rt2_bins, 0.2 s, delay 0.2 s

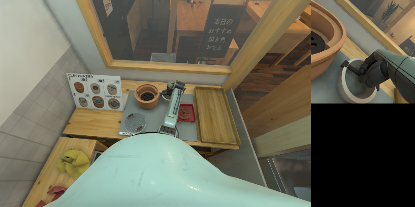R 720 -197 66, 0 0 -100, 100 -3 0, 4, tips 20 44 148, 30 67 150, 8 67 150, -13 50 70. Camera 100 -7 876, 55 -6 -84, -10 -99 0

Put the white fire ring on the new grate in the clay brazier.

0 128 128 137 128 128 128 255 128 128 128 128 128 128 128 128 128 128 128 128
